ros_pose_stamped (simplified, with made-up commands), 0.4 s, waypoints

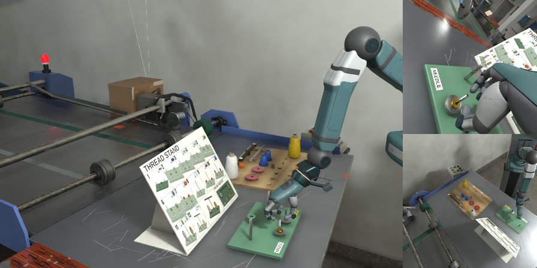R 566 44 63, 9 1 -100, 99 6 9, 16, tips 17 25 106, 17 69 108, 7 43 74. Base. Camera 1010 1162 757, -17 -93 -32, -98 18 -2
pose: {position: {x: 0.5659, y: 0.0440, z: 0.0631}, orientation: {x: 0.686, y: 0.726, z: 0.034, w: 0.033}}
gripper: {position: 0.0159}
thumb: {thumb_x: 0.0169, thumb_y: 0.0251, thumb_z: 0.1065}
index: {index_x: 0.0173, index_y: 0.0687, index_z: 0.1076}
middle: {middle_x: 0.0065, middle_y: 0.0433, middle_z: 0.0736}
base: {forward: 0.0000, left: 0.0000, turn_left: 0.000}

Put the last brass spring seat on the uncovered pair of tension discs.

pose: {position: {x: 0.5667, y: -0.0286, z: 0.1172}, orientation: {x: 0.737, y: 0.675, z: 0.026, w: 0.029}}
gripper: {position: 0.0164}
thumb: {thumb_x: 0.0173, thumb_y: 0.0247, thumb_z: 0.1064}
index: {index_x: 0.0173, index_y: 0.0688, index_z: 0.1076}
middle: {middle_x: 0.0065, middle_y: 0.0434, middle_z: 0.0738}
base: {forward: -0.0005, left: 0.0000, turn_left: 0.000}
